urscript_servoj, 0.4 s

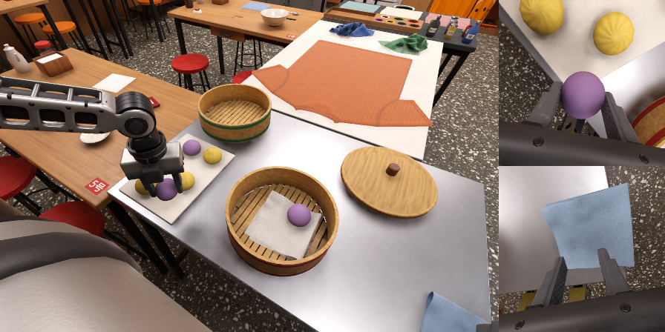R joints 81 72 -105 121 -100 63 53, 343 -261 876, 2 17 -99, -6 -98 -17, 40. L joints 91 91 -119 124 74 -68 -101, 287 381 872, 0 0 -100, 68 -73 0, 50. Torso joints 451. Base. Head 32 48. Camera 107 42 1322, 57 35 -74, 53 -85 0
servoj([1.4061, 1.2512, -1.8402, 2.1096, -1.7412, 1.0933, 0.9294]) # right
rq_move(162) # right
servoj([1.5960, 1.5893, -2.0718, 2.1593, 1.2929, -1.1851, -1.7657]) # left
rq_move(140) # left
set_torso([0.451])
set_base([0.000, 0.000, 0.0000])
set_head([0.5569, 0.8389])

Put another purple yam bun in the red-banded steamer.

servoj([1.6336, 1.4543, -1.9798, 2.2622, 1.3509, -1.3043, -1.5747]) # left
rq_move(142) # left
set_base([0.000, 0.000, -0.0001])
set_head([0.5549, 0.8381])
